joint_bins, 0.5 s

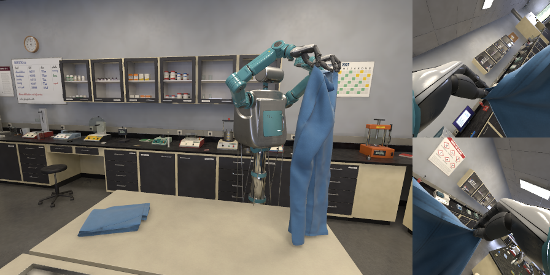R joints 111 49 -65 98 64 -73 40, 544 -228 959, 55 9 -83, 82 14 56, 0, tips 14 37 125, 21 47 125, 2 47 126. L joints 130 10 -88 91 52 -95 84, 504 10 960, 63 11 -77, -76 -12 -64, 0, tips 15 -40 126, 23 -51 126, 6 -52 127. Torso joints 697. Base. Camera 1112 -1147 778, -85 49 -18, 49 87 1

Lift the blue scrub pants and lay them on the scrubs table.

128 128 128 128 128 128 128 0 128 128 128 128 128 128 128 128 128 128 128 128 128 128 128 128 1 128 128 128 128 128 128 128 128 128 128 128 128 128
